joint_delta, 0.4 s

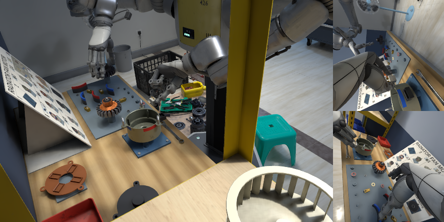R joints 63 67 -43 130 -109 77 -135, 478 -141 138, 0 0 -100, 87 50 0, 104, tips 9 -10 133, 25 112 135, 7 113 135, -11 113 131. L joints 103 76 -134 141 -38 -24 63, 474 117 101, 73 -14 -66, 19 98 0, 9, tips 16 -33 134, 17 -67 135, 7 -48 68, -11 -47 60. Torso joints 658. Base. Camera 930 704 553, -53 -63 -56, -72 69 -8

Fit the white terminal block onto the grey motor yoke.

R501500499500500501500500 L437585576461442627517491t500481494i503517493m500500500r500500500 B500500500
